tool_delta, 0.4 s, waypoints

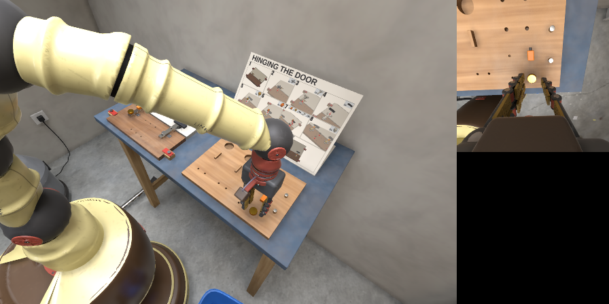R 92 592 307, 0 100 0, 78 0 -63, 39. Base. Camera 642, 2 76 65, 100 -2 0

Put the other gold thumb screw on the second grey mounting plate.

R499498523 B500500500
